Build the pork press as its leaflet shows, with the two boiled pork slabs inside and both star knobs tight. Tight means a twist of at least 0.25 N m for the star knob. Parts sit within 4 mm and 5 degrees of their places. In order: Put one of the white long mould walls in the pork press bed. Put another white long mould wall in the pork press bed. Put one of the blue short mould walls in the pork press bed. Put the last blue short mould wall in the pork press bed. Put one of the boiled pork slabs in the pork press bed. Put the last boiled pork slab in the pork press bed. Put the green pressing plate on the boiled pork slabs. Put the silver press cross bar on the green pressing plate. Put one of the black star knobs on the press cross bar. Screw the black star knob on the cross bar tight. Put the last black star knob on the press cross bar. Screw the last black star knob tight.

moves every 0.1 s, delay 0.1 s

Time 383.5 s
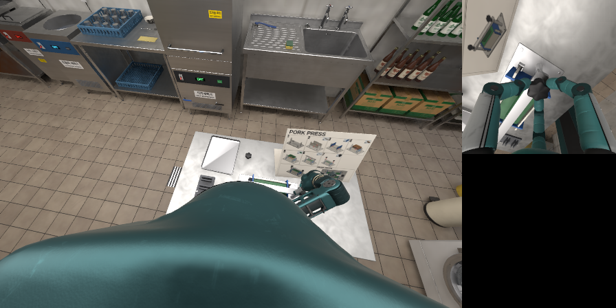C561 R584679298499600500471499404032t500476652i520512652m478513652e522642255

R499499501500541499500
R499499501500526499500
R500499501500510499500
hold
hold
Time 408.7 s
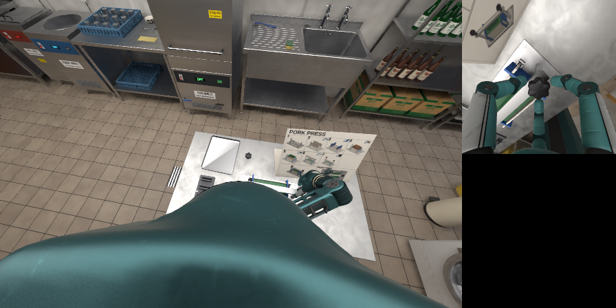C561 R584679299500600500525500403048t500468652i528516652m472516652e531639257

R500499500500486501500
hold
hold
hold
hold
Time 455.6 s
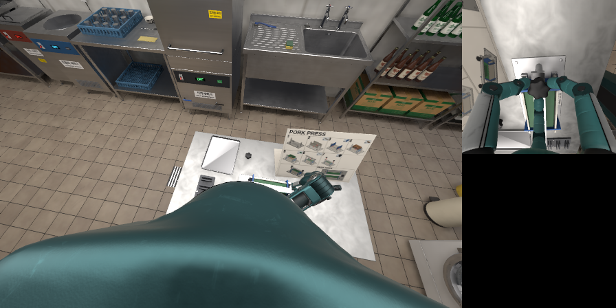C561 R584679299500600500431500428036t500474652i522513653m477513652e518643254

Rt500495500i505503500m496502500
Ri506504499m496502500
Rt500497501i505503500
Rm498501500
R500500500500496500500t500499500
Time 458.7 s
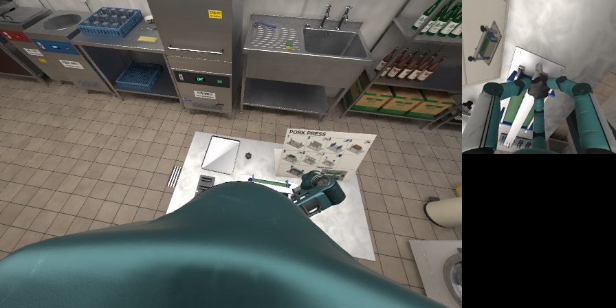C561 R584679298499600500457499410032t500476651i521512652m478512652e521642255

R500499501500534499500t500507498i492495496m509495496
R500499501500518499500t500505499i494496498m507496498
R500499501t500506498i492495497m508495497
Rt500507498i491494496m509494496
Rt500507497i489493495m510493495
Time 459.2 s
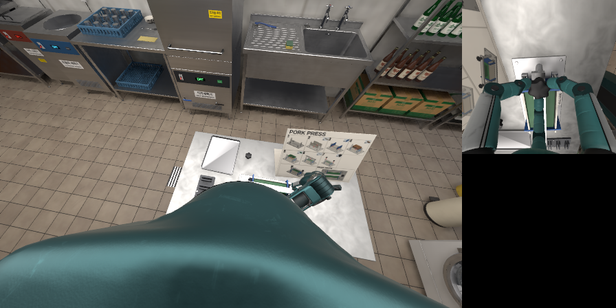C561 R584679299500600500431500427031t500477652i521512652m479512652e518643254

hold
Rt500507497
hold
R499498500
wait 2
Rt500505498i491495496m508495497
Rt500502499i497498499m503498499
Rt500499500i501500500m499500500
Rt500499500i501501500m499501500
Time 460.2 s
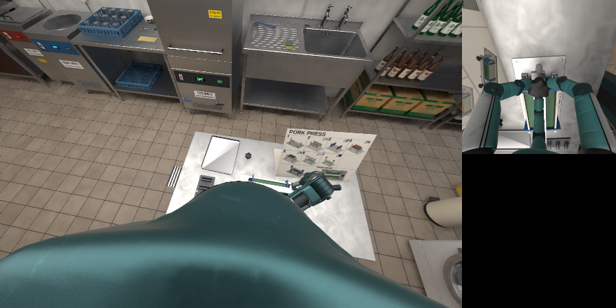C561 R583679299500600500431500427033t500475652i522513652m478512652e517643254

Rt500498500i502501500m498501500
R500500500t500498500i502501500m498501500
Rt500495500i505503500m495503500
Rt500495500
Rt500495500
hold
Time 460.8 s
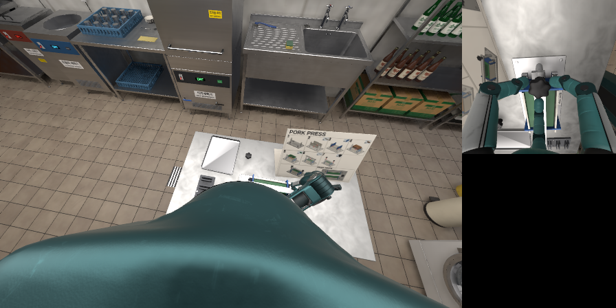C561 R584679299500600500431500427045t500470652i527516653m473515652e518643254

R500500500500497500500
R500500500500478500500m499501501
R500500500500457501500
R500500500500445501500
R501500500500442500500
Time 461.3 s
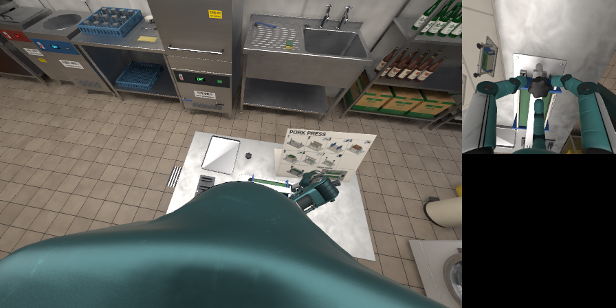C561 R584679299499600499464499407048t500468652i528516653m472516653e523641255

R501500500501441500500
R500500500501445501500
R500499501501465501500
R500499501500486500500
hold
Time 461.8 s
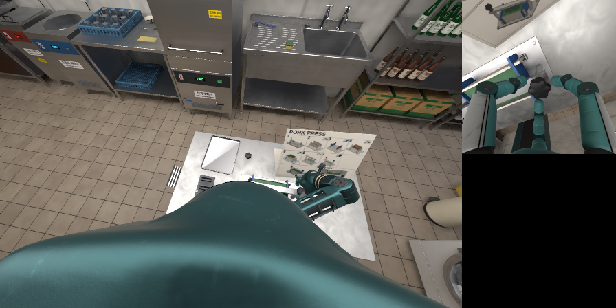C561 R583679299500600500544500410049t500468652i528516653m471516653e532638258

hold
hold
hold
R501501499
hold
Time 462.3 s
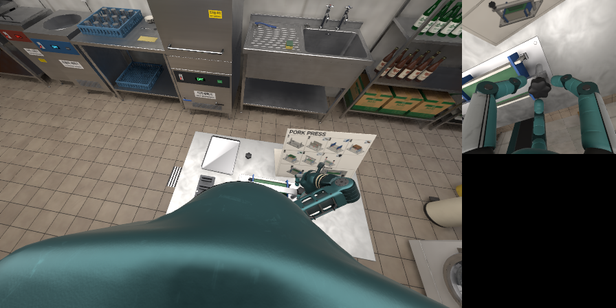C561 R584679299500600500544500410049t500468652i528516653m471516653e533638258

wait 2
Rt500504501i495497500m505497500
hold
Rt500504501m505497500
Rt500506500i495497500m505497500
Rt500506500i495497500m505497500
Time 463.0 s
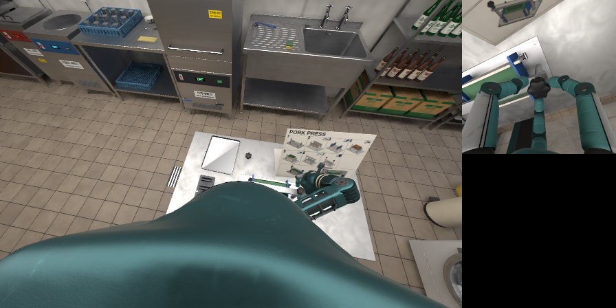C561 R584679299500600500544500410039t500472653i523514653m476514653e533638258

Rt500506500m501499500
Rt500503498i496498498m505497497
Rt500507497i491495496m510494496
Rt500508496i490494495m511493495
hold
R500500500500509500500t500509497i489494495m512493495
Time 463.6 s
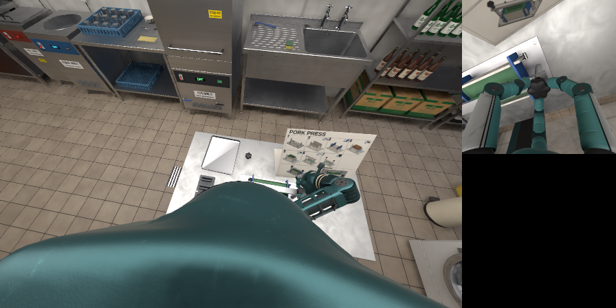C561 R584679298500600500544500410034t500475653i522512653m478513653e532638258

R500500500500525500500t500510496i488493494m513493494
R500500500500538500500i487493494m514492494
R500499500500543500500i489494495
R500499500500543500500i489494495
R500499500500543499500i489494495
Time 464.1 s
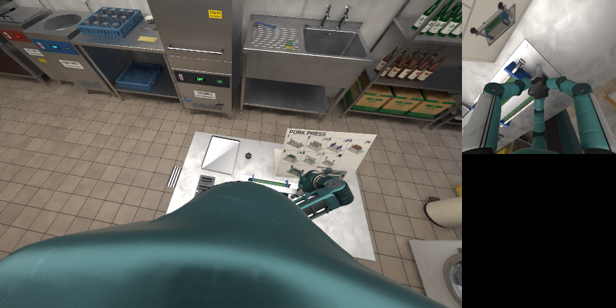C561 R584679298499600500493499400031t500476652i520512652m479512652e524641255

R500499500500537499500
R500500500500527499500
R500500500500491500500
hold
hold
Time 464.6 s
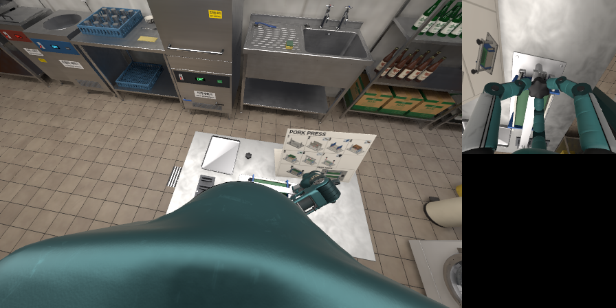C561 R584679298499600500466500406030t500476652i520512652m480512652e522642255

hold
hold
hold
hold
hold
hold
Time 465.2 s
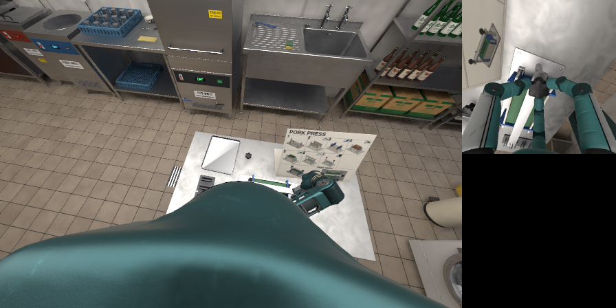C561 R584679298499600500466499406029t500477652i519511651m480512652e522642255

hold
hold
hold
Rt500515493i482490491m519489490
Rt500522489i474485484m527484483
hold
Rt500522489i474485484
Rm527484483
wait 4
R500499500
hold
hold
R500499500500502500500
R500499500500504500500
R500499500500505500500
R500499500500506500500
R500499500500506500500
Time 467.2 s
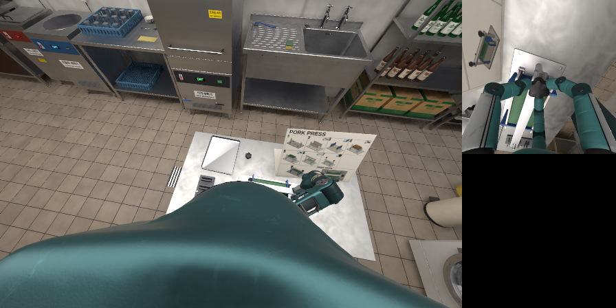C561 R584679298499600499461499408029t500477652i519511651m480512652e521642255

R500499500500506500500
R500500500500499500500
hold
hold
hold
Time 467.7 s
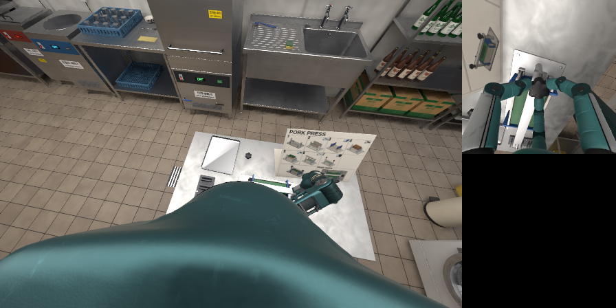C561 R584679298499600500460499408029t500477652i519511651m480512652e521642255

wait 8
R500500500500503500500
R500500500500504500500
R500499500500505500500
R500499500500506500500
R500500500500506500500
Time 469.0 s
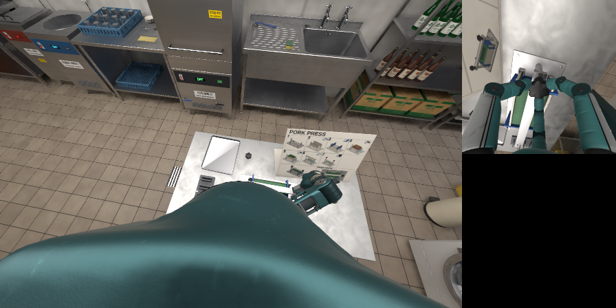C561 R584679298499600499456499410029t500477652i519511651m480512652e520642254

R500500500500506500500
R500500500500498500500
hold
hold
hold
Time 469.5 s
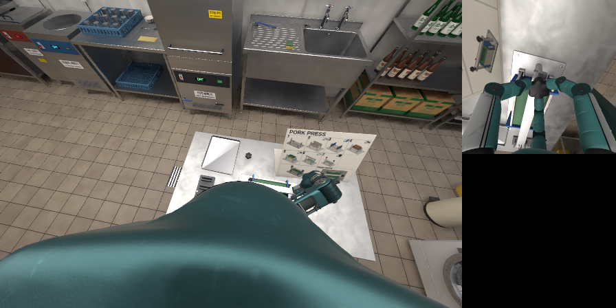C561 R584679298499600499456499410029t500477652i519511651m480512652e521642255

hold
hold
R500500500500501500500
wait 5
R500500500500503500500
R500500500500504500500
R500500500500504500500
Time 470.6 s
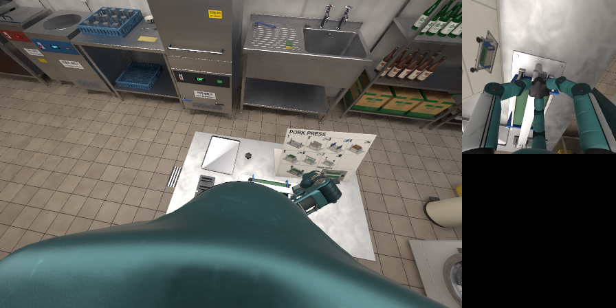C561 R584679298499600500454499411029t500477652i519511651m480512652e520642255

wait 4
Rt500511495i486492493m515491492
Rt500501500i499500500m501500500
Rt500499500i501500500m499500500
Rt500499500i501501500m499501500
R500500500t500498500i501501500m499501500
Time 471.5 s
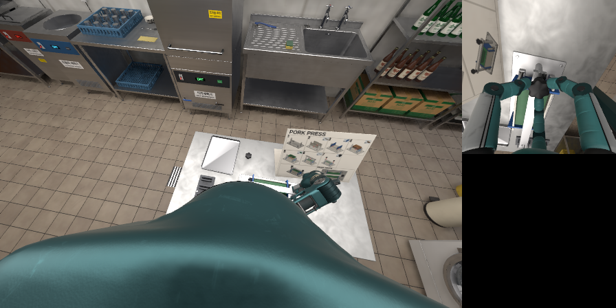C561 R584679298499600500452499412033t500475652i521512652m478513652e520642255

Rt500498500i502501500m498501500
Rt500490500i508505500m492505500
Rt500486500i513507500m488507500
hold
hold
hold
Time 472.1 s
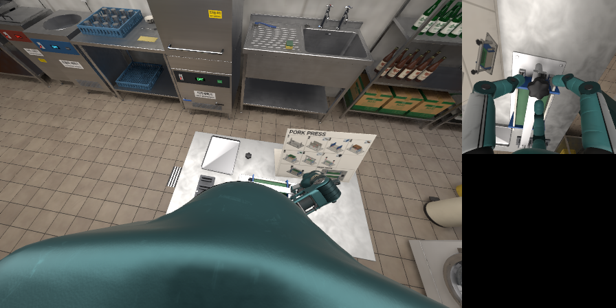C561 R584679298499600500452499413060t500461652i533519652m467519653e520642255

hold
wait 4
R500493500
R500485500
R499475501500499500500
R494471502500497500500
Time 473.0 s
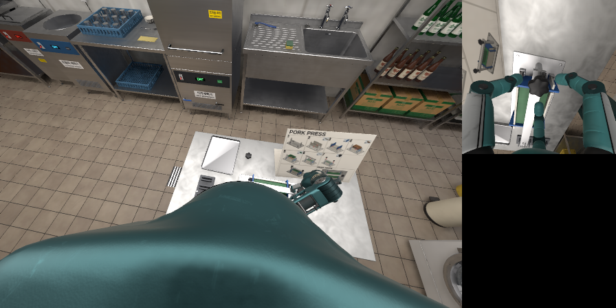C561 R584675298499600500452499412064t500460652i535520652m465520653e522642255

R486475506500493500500
R477483511500489500500
R470492515500486500500
R468497516500485500500
R467500516500484500500
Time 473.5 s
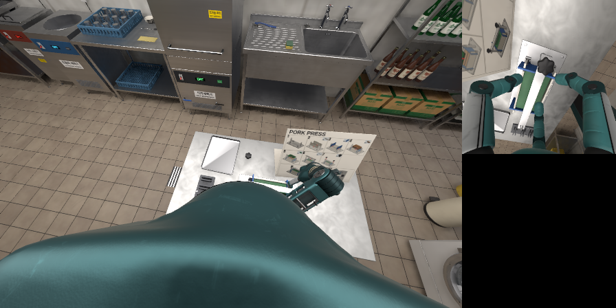C561 R574666303500600500467500406064t500460652i535520652m465520653e519642257

R468501516500484501500
R468501516500485501500
R468501516500485500500
R468502516500484500500
R468502517501484500500
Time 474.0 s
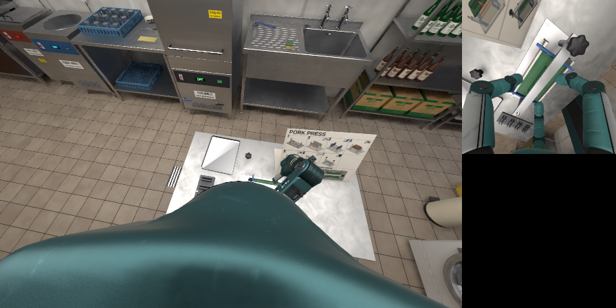C561 R557666311501600499494499400064t500460652i535520652m465520653e514643257

R469503518501484501500
R471503521500484501500
R474505525500484500500
R476507527500484500500
R480509530500484501500
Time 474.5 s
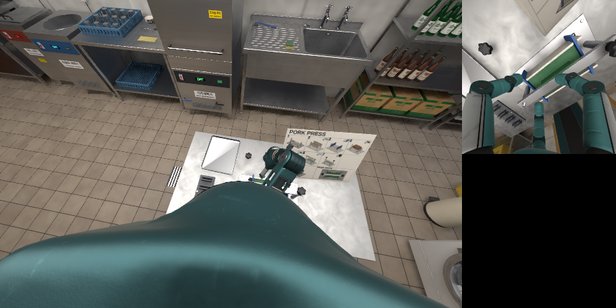C561 R543668322501600499523499403064t500460652i535520652m465520653e512643260

R484509532501484501500
R486509532501485500500
R486509532501485500500
R487508531500485500500
R487509530500485501500
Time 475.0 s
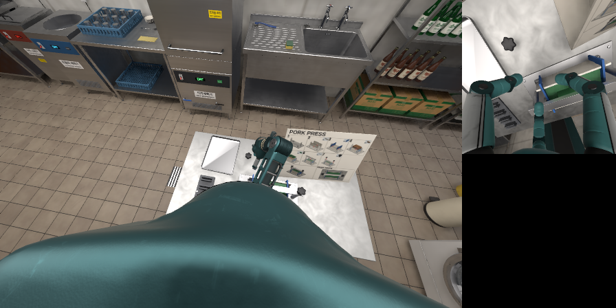C561 R534673338501600499548499412064t500460652i535520652m465520653e514640270

R487509531501485501500
R487511531501485500500
R488515530501486500500
R489520527500488500500
R492525521500491500500
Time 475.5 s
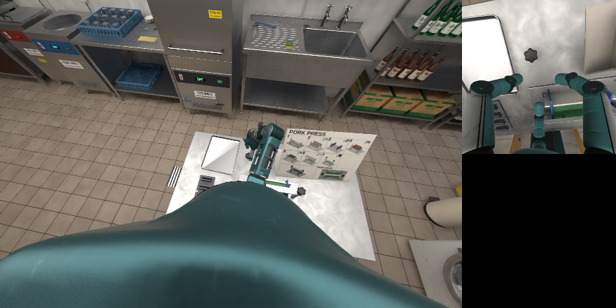C561 R528680354500600499569499428064t500460652i535520652m465520653e516635283

R495529515501494500500
R498533509
R500533506501499500500
R500528503
R500520503
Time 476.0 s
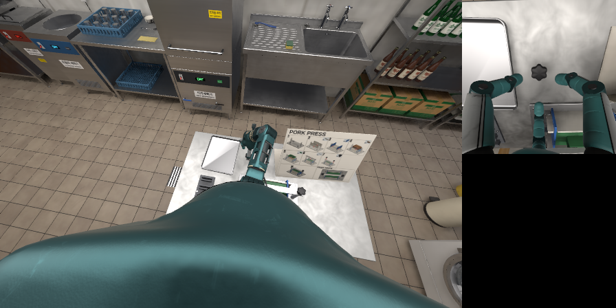C561 R526695360501600499575499433064t500460652i535520652m465520653e517632287

R500510502
R500503501
hold
hold
hold
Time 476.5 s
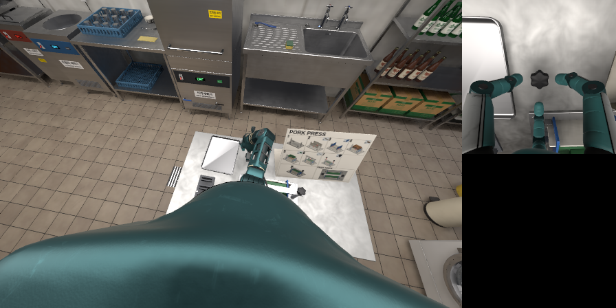C561 R526699361501600500575499433064t500460652i535520652m465520653e517632287

hold
hold
R500504501
R501507501
R501509502
R502509502
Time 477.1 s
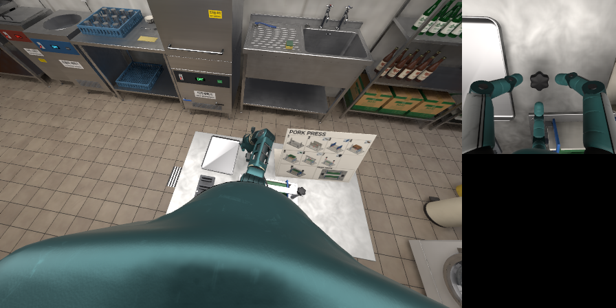C561 R526701361501600500575499433064t500460652i535520652m465520653e517631289

R501508501
R501506500
R500504500
R500504500
R500504500
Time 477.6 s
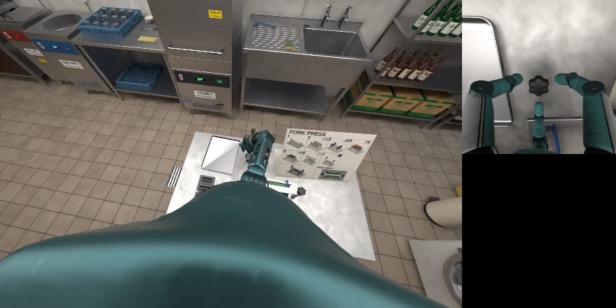C561 R527704361501600500574499433064t500460652i535520652m465520653e518630290

R500504500
R500504500
R500503501
hold
hold
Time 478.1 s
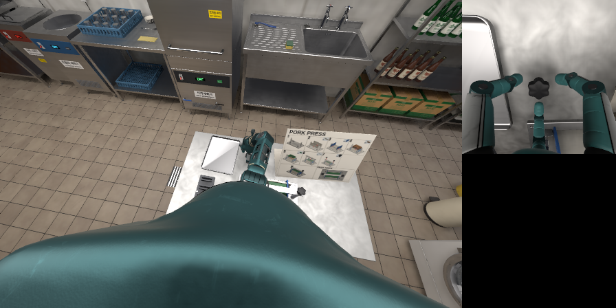C561 R527706362501600500575499433064t500460652i535520652m465520653e518630290

hold
Rt500504500i496498500m504497500
hold
Rt500504500
Rt500504500i496498500m504497500
Rt500504500m504497500
Rt500504500i497498500m504497500
